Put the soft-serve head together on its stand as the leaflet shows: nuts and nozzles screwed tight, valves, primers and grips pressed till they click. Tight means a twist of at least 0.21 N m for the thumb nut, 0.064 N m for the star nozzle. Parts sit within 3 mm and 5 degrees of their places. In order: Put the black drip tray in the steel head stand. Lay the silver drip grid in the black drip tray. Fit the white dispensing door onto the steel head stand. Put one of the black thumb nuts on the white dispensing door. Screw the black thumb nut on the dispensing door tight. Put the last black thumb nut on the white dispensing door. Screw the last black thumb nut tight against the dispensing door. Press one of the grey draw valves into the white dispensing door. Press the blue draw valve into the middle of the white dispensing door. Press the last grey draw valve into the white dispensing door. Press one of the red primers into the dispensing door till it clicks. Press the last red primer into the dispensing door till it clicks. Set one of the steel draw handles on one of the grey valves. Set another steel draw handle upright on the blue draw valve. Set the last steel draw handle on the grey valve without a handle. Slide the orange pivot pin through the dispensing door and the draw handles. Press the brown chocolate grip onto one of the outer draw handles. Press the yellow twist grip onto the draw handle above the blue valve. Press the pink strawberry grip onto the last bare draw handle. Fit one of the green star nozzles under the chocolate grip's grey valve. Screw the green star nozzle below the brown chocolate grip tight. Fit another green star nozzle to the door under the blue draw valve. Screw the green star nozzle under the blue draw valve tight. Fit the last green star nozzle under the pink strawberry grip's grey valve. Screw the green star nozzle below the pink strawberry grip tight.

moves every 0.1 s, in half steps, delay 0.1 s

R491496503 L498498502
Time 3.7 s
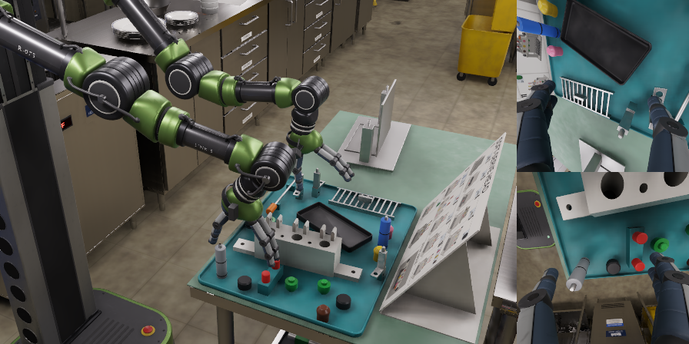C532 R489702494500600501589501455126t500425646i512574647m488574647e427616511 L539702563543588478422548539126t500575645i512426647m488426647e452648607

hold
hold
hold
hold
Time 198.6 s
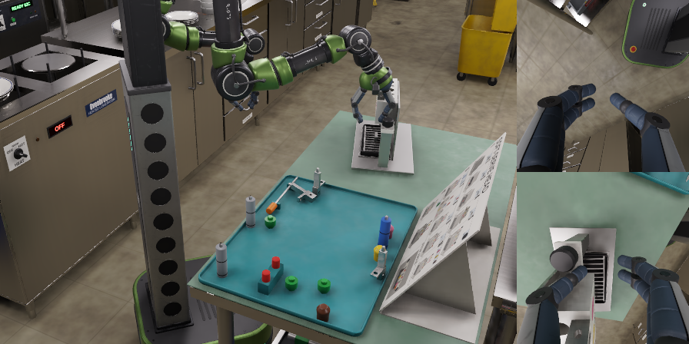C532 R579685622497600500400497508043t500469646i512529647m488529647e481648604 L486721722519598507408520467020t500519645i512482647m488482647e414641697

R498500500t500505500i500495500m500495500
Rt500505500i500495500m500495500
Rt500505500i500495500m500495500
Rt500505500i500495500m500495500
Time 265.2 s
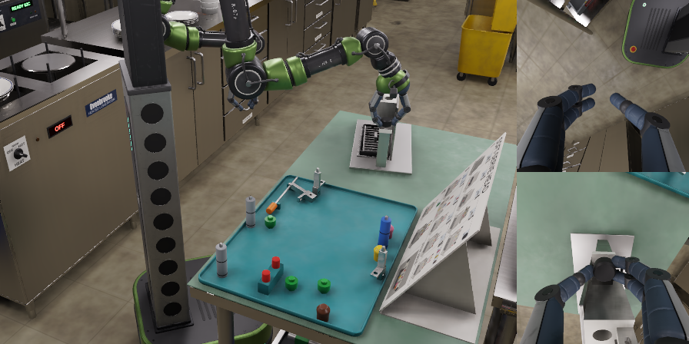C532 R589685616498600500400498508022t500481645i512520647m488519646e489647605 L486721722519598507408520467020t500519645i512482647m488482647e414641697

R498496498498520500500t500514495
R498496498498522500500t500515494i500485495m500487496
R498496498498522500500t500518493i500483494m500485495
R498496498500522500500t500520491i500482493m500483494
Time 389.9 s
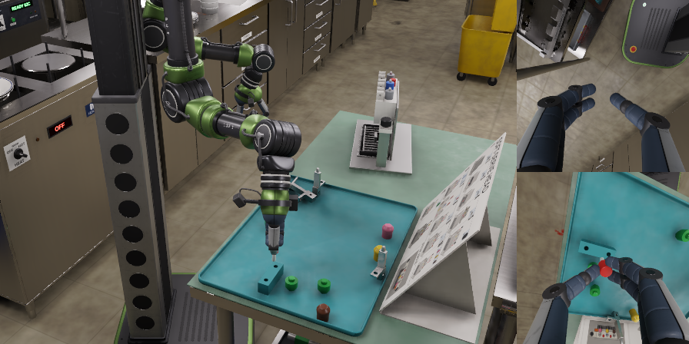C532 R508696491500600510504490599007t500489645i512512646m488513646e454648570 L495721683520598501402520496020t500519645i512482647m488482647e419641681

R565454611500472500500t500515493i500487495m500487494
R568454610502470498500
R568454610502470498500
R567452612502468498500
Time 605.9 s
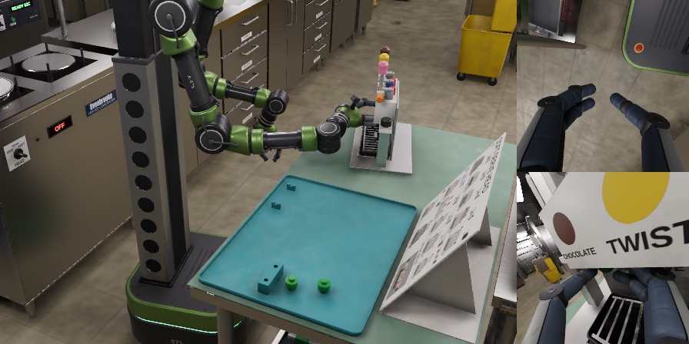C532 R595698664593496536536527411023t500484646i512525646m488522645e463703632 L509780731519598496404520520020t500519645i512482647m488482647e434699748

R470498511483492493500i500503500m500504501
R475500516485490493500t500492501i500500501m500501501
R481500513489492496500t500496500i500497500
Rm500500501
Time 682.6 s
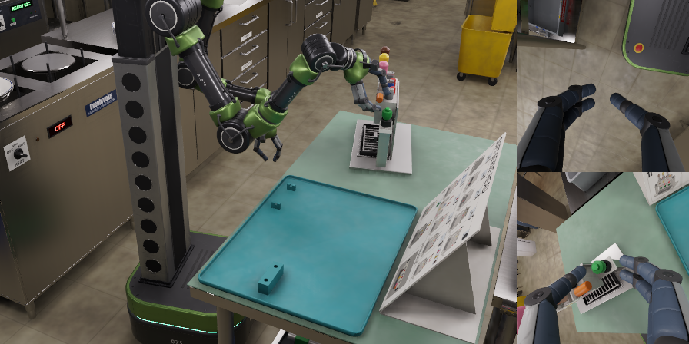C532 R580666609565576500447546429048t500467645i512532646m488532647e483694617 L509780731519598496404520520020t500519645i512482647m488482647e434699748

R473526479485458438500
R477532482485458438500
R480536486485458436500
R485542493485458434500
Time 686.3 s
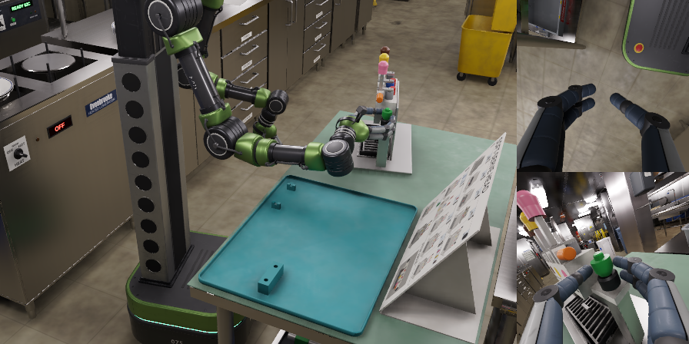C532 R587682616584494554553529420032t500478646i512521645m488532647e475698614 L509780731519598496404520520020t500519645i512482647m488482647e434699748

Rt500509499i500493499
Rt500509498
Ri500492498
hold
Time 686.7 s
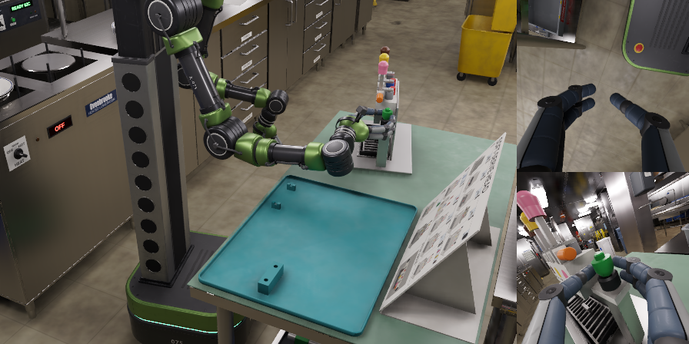C532 R587682616584494554553529420027t500483646i512521646m488532647e475698614 L509780731519598496404520520020t500519645i512482647m488482647e434699748

hold
R498490502
R496480499
R487474494
R476472488
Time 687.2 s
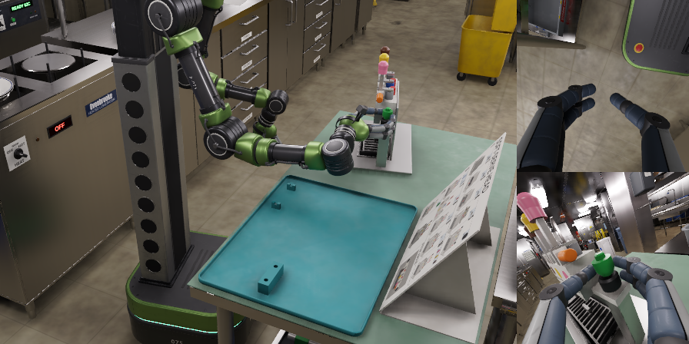C532 R587681616584494554553529420027t500483646i512522646m488532647e475698614 L509780731519598496404520520020t500519645i512482647m488482647e434699748

R475480490
hold
hold
hold
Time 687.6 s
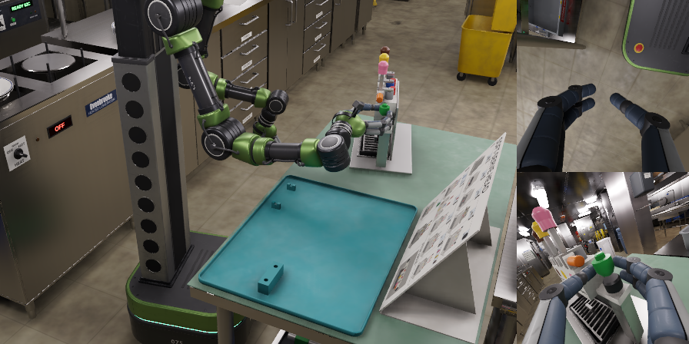C532 R584678614584494554553529420027t500483646i512522646m488532647e473698614 L509780731519598496404520520020t500519645i512482647m488482647e434699748

hold
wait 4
R496500501500506500500t500502499i500501500m500492500
R491500504500512500500m500488500
R481500507499520504500m500488500
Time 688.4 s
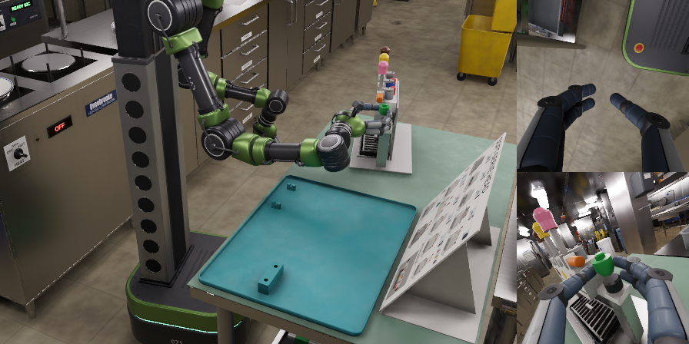C532 R584678614584494553553529420026t500483646i512522646m488531647e473698614 L509780731519598496404520520020t500519645i512482647m488482647e434699748

R468500508497526508500t500503499m500501500
R451504512493528515500t500505498i500495499m500502499
R436508515493528519500t500508497i500492498m500500499
R424520525493530517500t500509497i500491498
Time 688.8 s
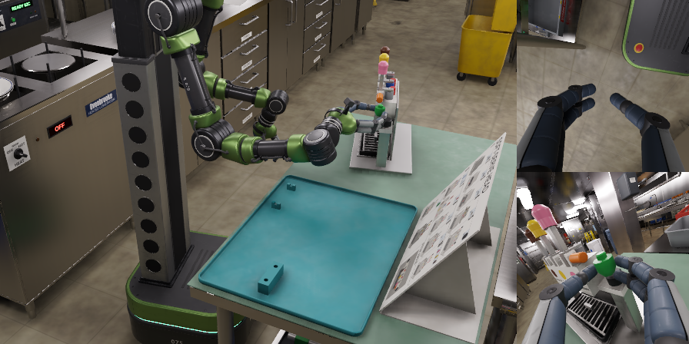C532 R580678615591499541540529413023t500484646i512525647m488524647e463702620 L509780731519598496404520520020t500519645i512482647m488482647e434699748

R420536538496530511500m500497499
R437558556499528504500i500490498
R465572569500526500500t500506498i500489497
R503580576501522494500m500499500
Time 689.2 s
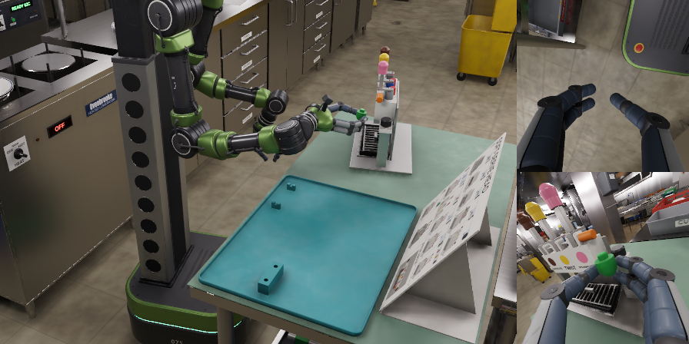C532 R567684620597507525522530407019t500487645i512525647m488521645e445706631 L509780731519598496404520520020t500519645i512482647m488482647e434699748

R532578573502520490500
R551564558503516482500
R556546539502514480500
R551524519501510482500
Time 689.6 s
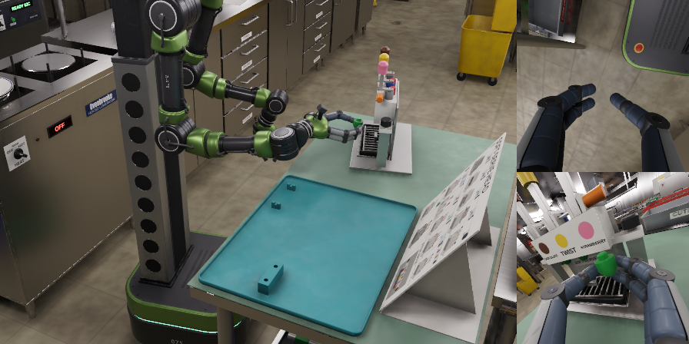C532 R571697632599502513512530405019t500487645i512525647m488520645e436706635 L509780731519598496404520520020t500519645i512482647m488482647e434699748

R541512509500508488500
R526504505
hold
hold
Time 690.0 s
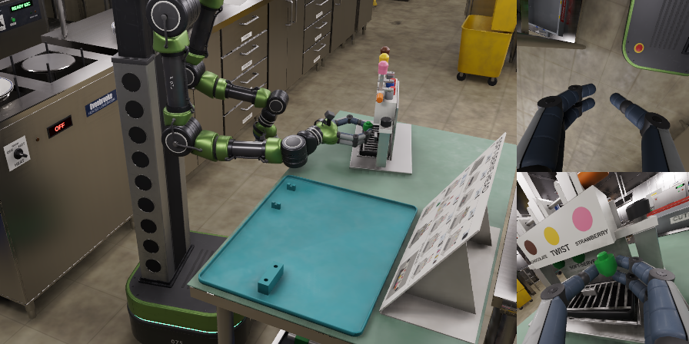C532 R579700634600494507509529405019t500487645i512525647m488520645e441706633 L509780731519598496404520520020t500519645i512482647m488482647e434699748

hold
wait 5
R510498500
R522498500
R539498499500502500500
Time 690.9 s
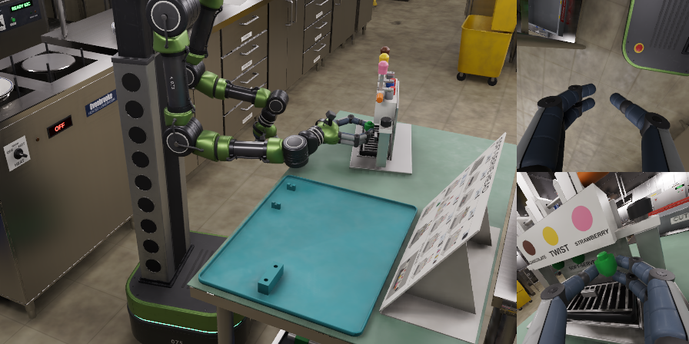C532 R579700634600493507509529405019t500487645i512525647m488520645e441706633 L509780731519598496404520520020t500519645i512482647m488482647e434699748

R549496499500504500500
R549496501500510502500
R542496503500514502500t500505499i500488497
R528498503500516502500
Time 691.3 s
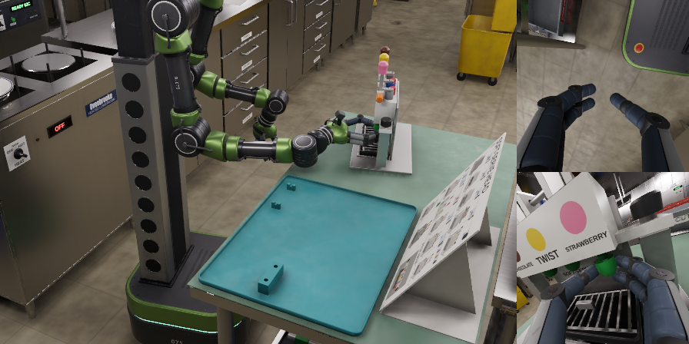C532 R587700634600493505507529405019t500487645i512525647m488520645e448706632 L509780731519598496404520520020t500519645i512482647m488482647e434699748

R519498505500516500500
R509500504500514500500
R504500503500510500500
hold
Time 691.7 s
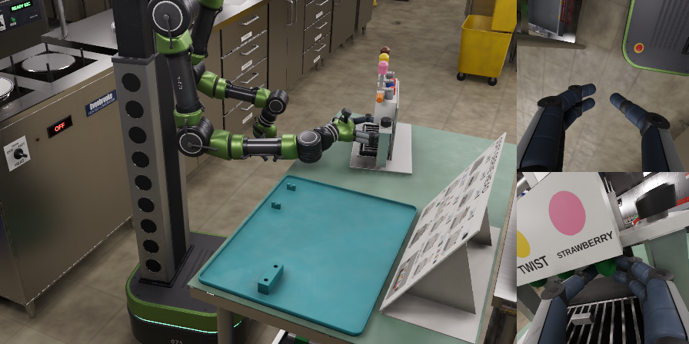C532 R592700635600494496498529404020t500486646i512524647m488520645e450706632 L509780731519598496404520520020t500519645i512482647m488482647e434699748

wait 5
R498498500
hold
hold
R496496501
R495494503
R495492503
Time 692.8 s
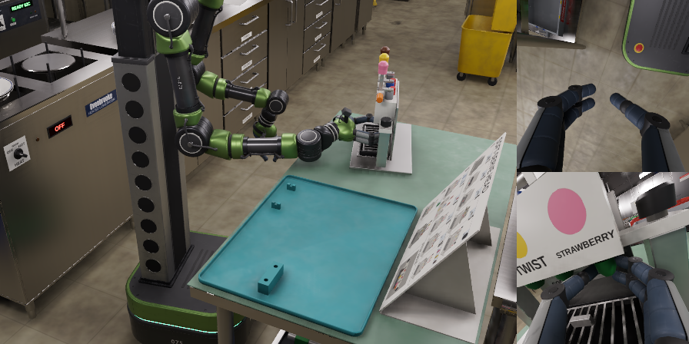C532 R592700634600494493495529404020t500486646i512524647m488520645e450706632 L509780731519598496404520520020t500519645i512482647m488482647e434699748

R498492502
R498492498
hold
R498494498
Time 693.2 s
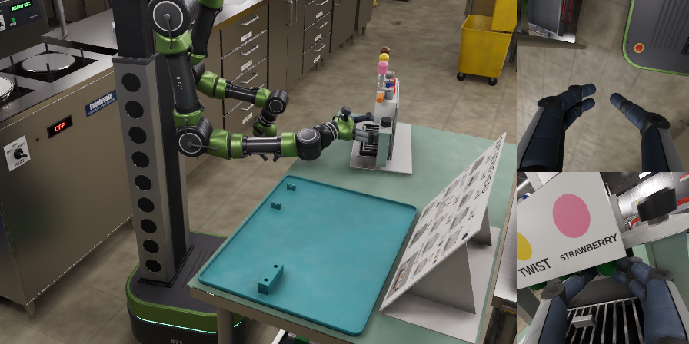C532 R592699635600494493495529404020t500486646i512524647m488520645e449706632 L509780731519598496404520520020t500519645i512482647m488482647e434699748

hold
R500496502
hold
R497496504
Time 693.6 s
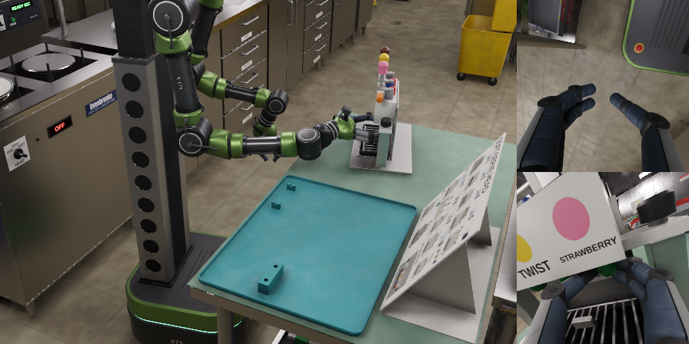C532 R592699634600494493495529404019t500486646i512524647m488520645e449706632 L509780731519598496404520520020t500519645i512482647m488482647e434699748

hold
R495496503
R496496501
hold
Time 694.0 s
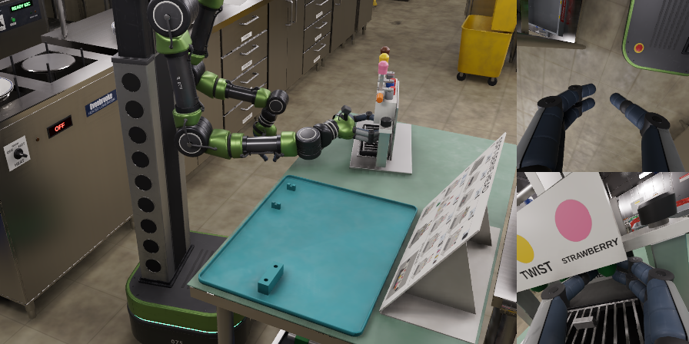C532 R591698635600494493495529405019t500486646i512524647m488520645e449706632 L509780731519598496404520520020t500519645i512482647m488482647e434699748

R496498499
R496498499
Rt500505498m500501500
R498496500
R498494500
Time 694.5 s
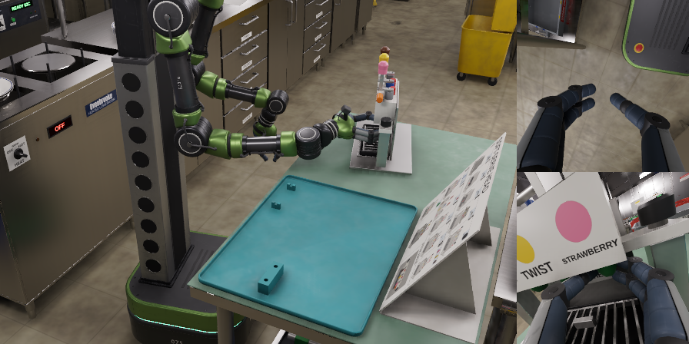C532 R591698635600494494495529404019t500486646i512524647m488520645e449706632 L509780731519598496404520520020t500519645i512482647m488482647e434699748

hold
hold
Rt500507498i500488496m500498500
hold
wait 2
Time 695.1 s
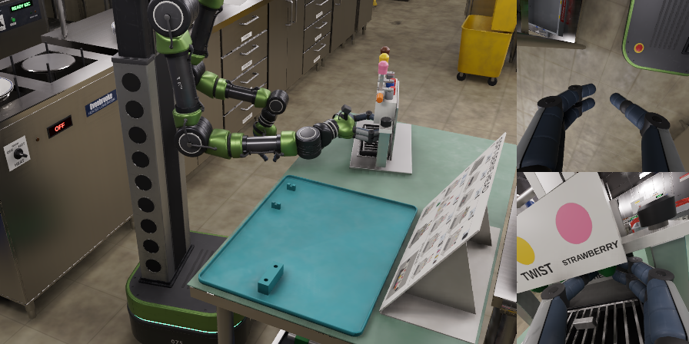C532 R591698634600494494495529404019t500486646i512524647m488520645e449706632 L509780731519598496404520520020t500519645i512482647m488482647e434699748

Rt500506498i500489497
Ri500490497m500501500
Rt500505498
Ri500491497
Rm500501500
Ri500489497
R498498500500498498500t500506498i500488497m500499500
R496498499500492498500t500507498
R496498499500486500500
R496498499498484500500
R496498497498484500500t500506498i500489497
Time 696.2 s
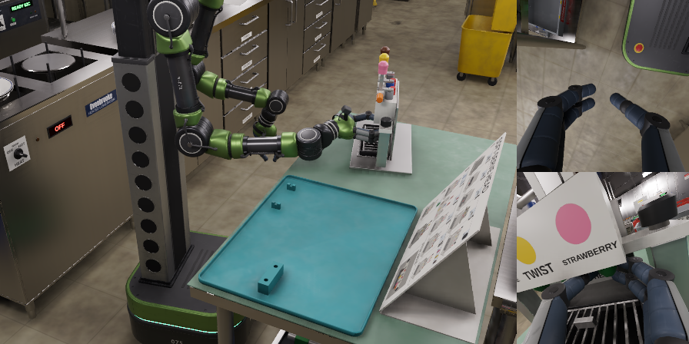C532 R591698635600494497499530404019t500486646i512525647m488520645e450706632 L509780731519598496404520520020t500519645i512482647m488482647e434699748

R496498499500486500500t500505498i500490497m500501500
R496498499500490500500t500504498
R496498499500494500500i500491497m500502500
R496500501500500500500
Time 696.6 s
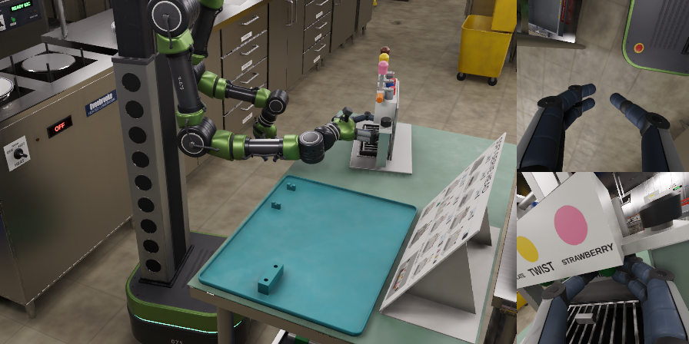C532 R591698634600494506507529405019t500486646i512525647m488520645e452705631 L509780731519598496404520520020t500519645i512482647m488482647e434699748

R498504502500504500500t500506498i500489497m500499500
R498506502500508500500t500507498i500488497
R498508502
R498508502
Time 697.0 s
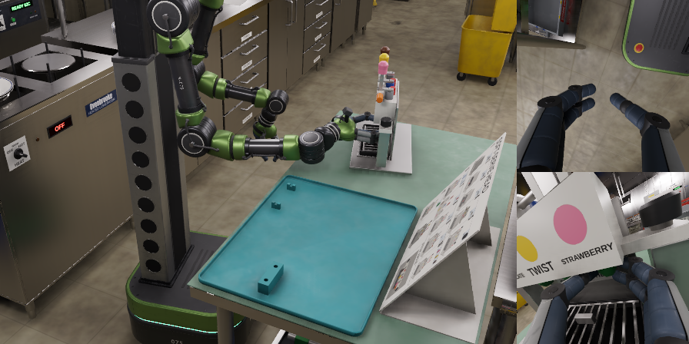C532 R591698634600494505506529405019t500486646i512525647m488520645e452705631 L509780731519598496404520520020t500519645i512482647m488482647e434699748

Ri500489497
hold
Rt500506498i500490497m500501500
Rt500505498i500491497
Ri500491498
Rm500501500
hold
Rt500506498i500489497
hold
Rm500499500
Ri500490497
Rt500505498i500492498
R494502501500508502500t500502499i500497499m500501500
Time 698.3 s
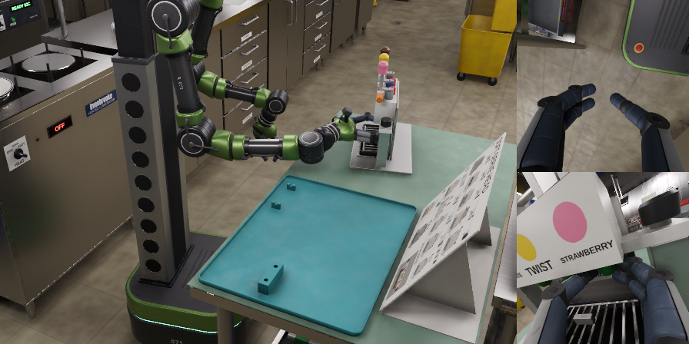C532 R591698634600493503505529404019t500486646i512524647m488520645e452705631 L509780731519598496404520520020t500519645i512482647m488482647e434699748

R488498500499516504500t500499500i500501500
R478498500493514505500t500498500i500502500m500503500
R471496501485504503500t500497500i500503500m500504500
R467498504478492500500t500496500i500504500m500505500
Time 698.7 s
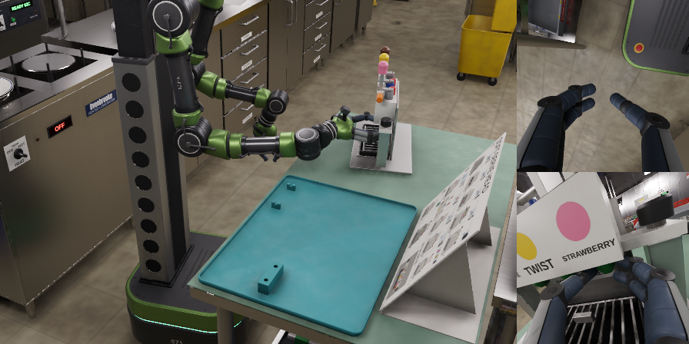C532 R589699634600496497498527404023t500484646i512526647m488522645e449706632 L509780731519598496404520520020t500519645i512482647m488482647e434699748

R468500507476482500500t500488500i500506500m500508501
R472502511474472497500i500502500m500505501
R476500512476466498500i500498500m500501501
R484500509482472499500t500497499
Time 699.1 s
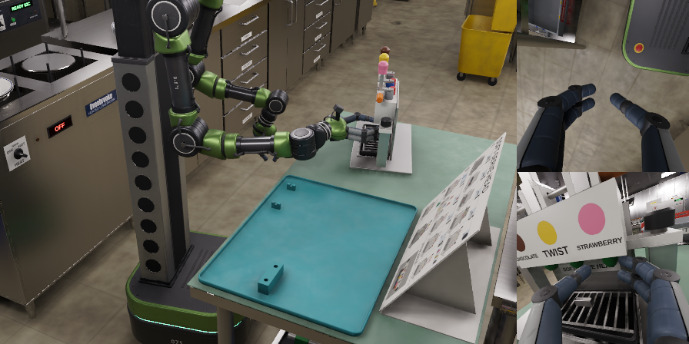C532 R584699636600495509509513401039t500473646i512530647m488529646e446706632 L509780731519598496404520520020t500519645i512482647m488482647e434699748

R491500504
hold
hold
hold
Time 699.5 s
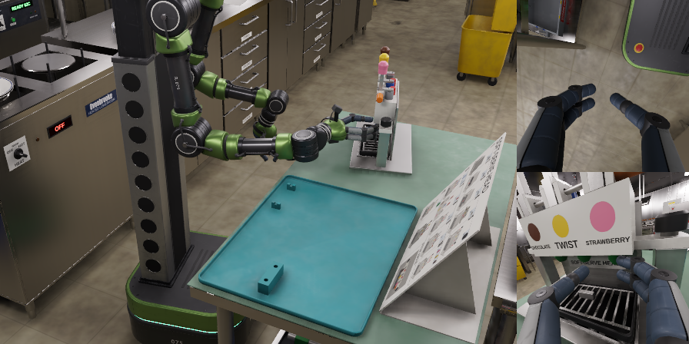C532 R583699637598496518519507402039t500472645i512527647m488527646e448706631 L509780731519598496404520520020t500519645i512482647m488482647e434699748

R500498502t500496500i500504500m500504500
R499498506502500500500t500487500i500513500m500513500
R497496516t500480500i500521500m500521500
R494496523t500475500i500526499m500526500
R493498529t500480500i500520499m500521500
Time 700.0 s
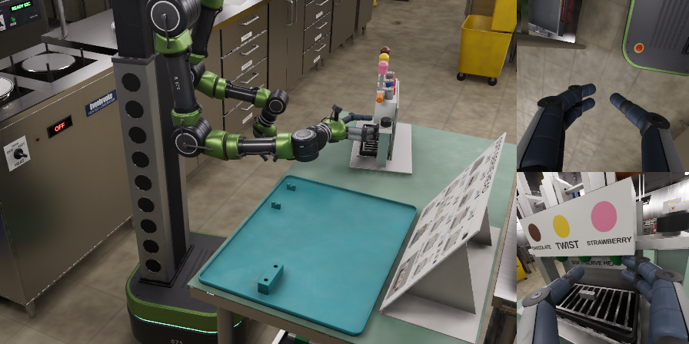C532 R583699638598496518519507402060t500461646i512538647m488538647e448706631 L509780731519598496404520520020t500519645i512482647m488482647e434699748

R493498529
R493498525
R495496519i500502500
R504496513
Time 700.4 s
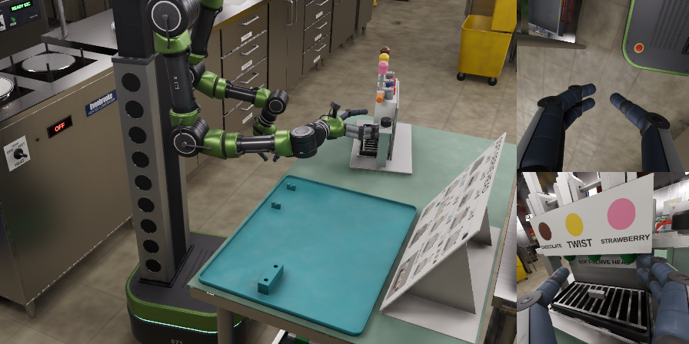C532 R582698643598496518519507402099t500441646i512557646m488558647e446706632 L509780731519598496404520520020t500519645i512482647m488482647e434699748

R511496506
R518498503
R518498499
R519498495
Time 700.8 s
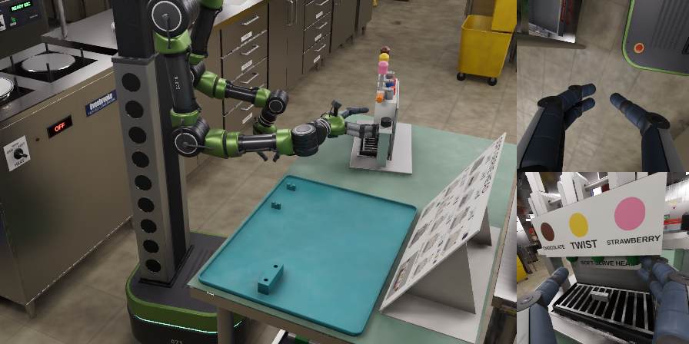C532 R584698644598496518519508402100t500441646i512558646m488558647e447706632 L509780731519598496404520520020t500519645i512482647m488482647e434699748

R521498496
R525500496i500497501
R527500497i500495501
R519500487
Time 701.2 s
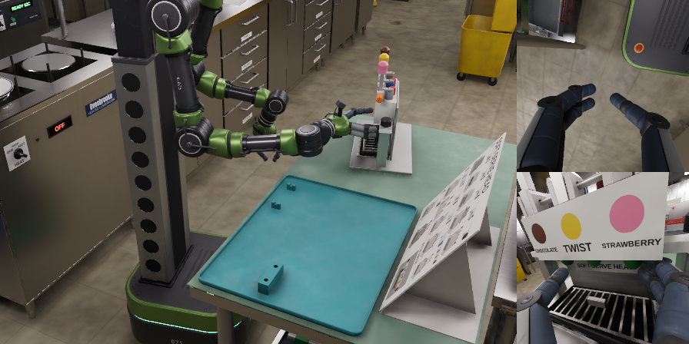C532 R587698643598496518518508402102t500441646i512562646m488558647e451705631 L509780731519598496404520520020t500519645i512482647m488482647e434699748

R504498476i500493502
R486498477i500493502
R470498485i500498501
R462498499i500501500
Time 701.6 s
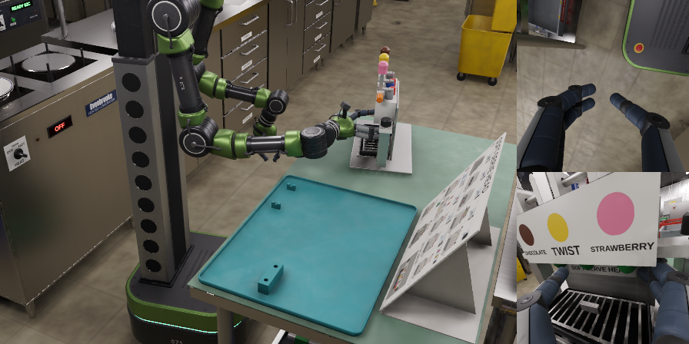C532 R589698640598496518519508402099t500441646i512556647m488558647e453705631 L509780731519598496404520520020t500519645i512482647m488482647e434699748

R461498511i500503499
R469498523
R480498531
R495498526
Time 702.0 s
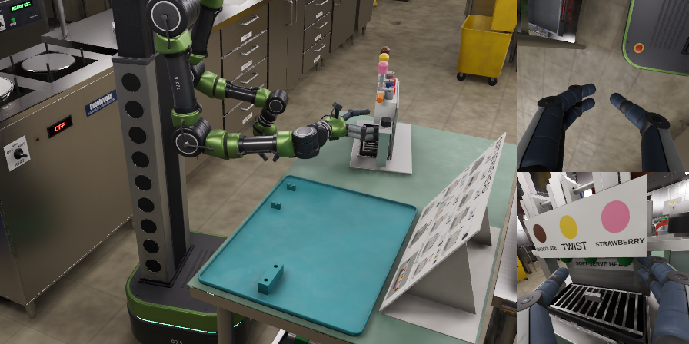C532 R583698641598496518519508402100t500441646i512558647m488558647e447706632 L509780731519598496404520520020t500519645i512482647m488482647e434699748

R508500514
R516500503
R519500497
R519500493
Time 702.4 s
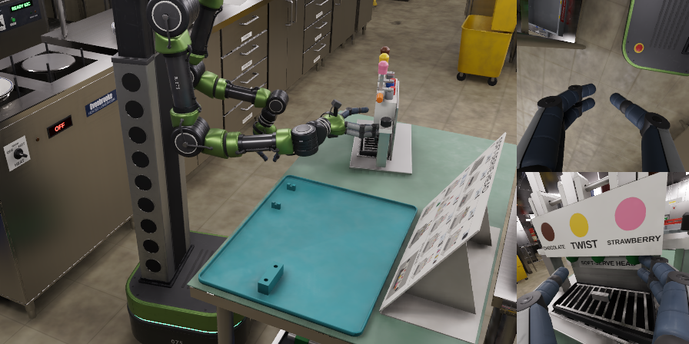C532 R584698644598496518519508402100t500441646i512558647m488558647e447706632 L509780731519598496404520520020t500519645i512482647m488482647e434699748

R521500494
R525498496i500497501
R525498496
R517496487i500495502
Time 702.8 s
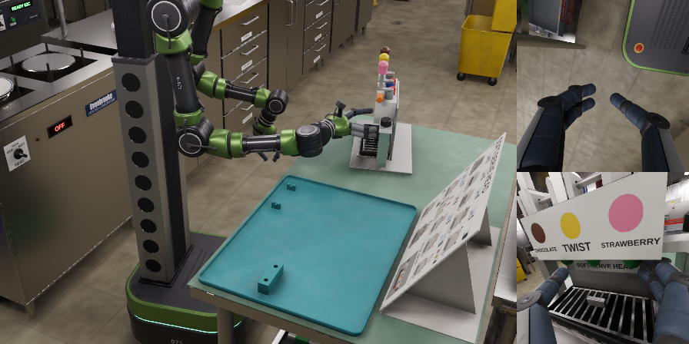C532 R587698643598496518518508402102t500441646i512562646m488558647e451705631 L509780731519598496404520520020t500519645i512482647m488482647e434699748

R504496476i500494502
R486496477i500494501
R472498485i500499500
R465500502i500501499
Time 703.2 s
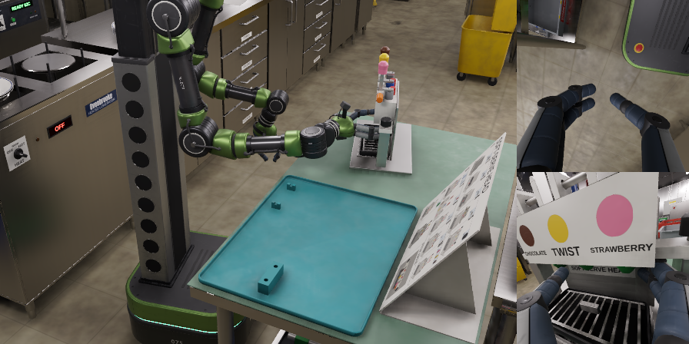C532 R589698640598496518519508402099t500441646i512557647m488558647e453705631 L509780731519598496404520520020t500519645i512482647m488482647e434699748

R465500514
R471500525
R479498529i500501500
R494498523
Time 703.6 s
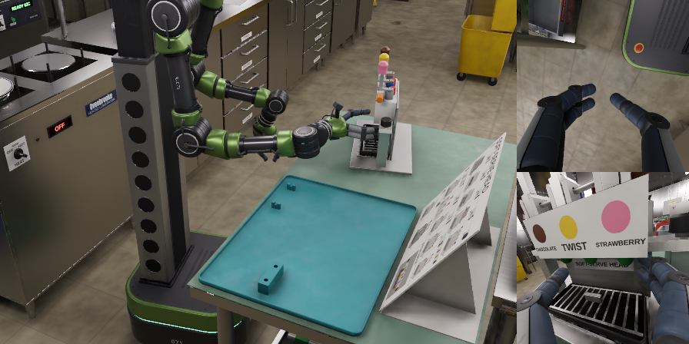C532 R583698641598496518519508402100t500441646i512557647m488558647e448706632 L509780731519598496404520520020t500519645i512482647m488482647e434699748

R506498513
R516498503
R519498497
R519498495
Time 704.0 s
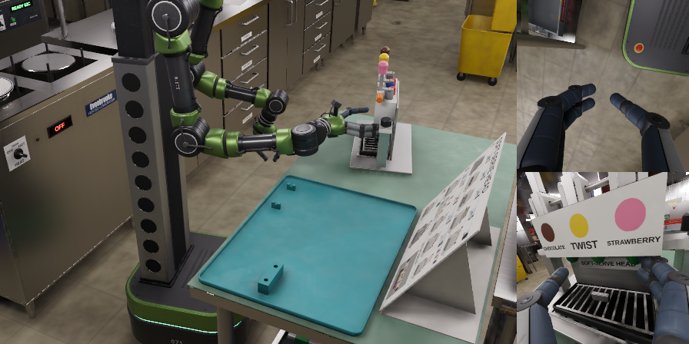C532 R584698644598496518519508402100t500441646i512558647m488558647e447706632 L509780731519598496404520520020t500519645i512482647m488482647e434699748

R521498496
R525500498
R525500496i500496501
R519502487i500494501
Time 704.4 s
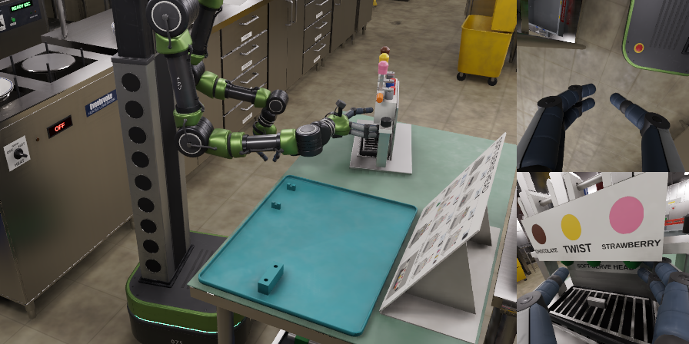C532 R587698643598496518518508402102t500441646i512562646m488558647e451705631 L509780731519598496404520520020t500519645i512482647m488482647e434699748

R506500477i500493501
R488500477i500494501
R470498486i500499500
R461498501i500501500
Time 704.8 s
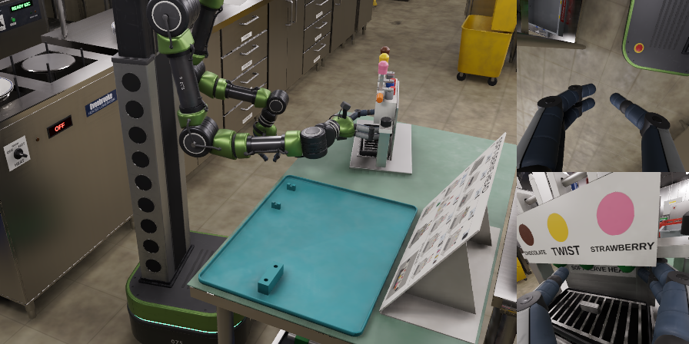C532 R589698640598496518519508402099t500441646i512556647m488558647e453705631 L509780731519598496404520520020t500519645i512482647m488482647e434699748

R461498511i500502500
R477500514
R496498513
R507498518
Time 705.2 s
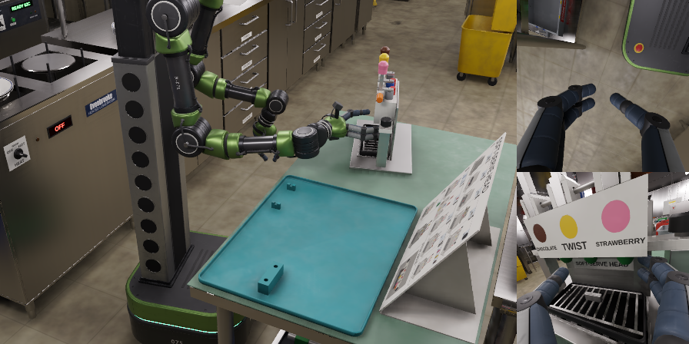C532 R583698641598496518519508402100t500441646i512557647m488558647e448706632 L509780731519598496404520520020t500519645i512482647m488482647e434699748

R512498523
R513498521
R511496516
R511498508
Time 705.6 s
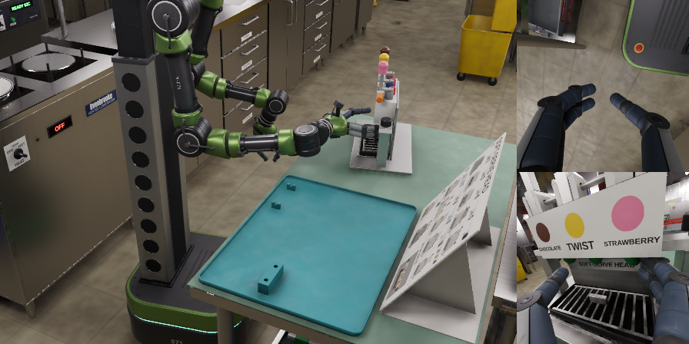C532 R585698644598496518518508402102t500441646i512561646m488558647e448706632 L509780731519598496404520520020t500519645i512482647m488482647e434699748

R514498501i500494501
R515500497i500492502
R515498497i500491502
R512498500i500490503
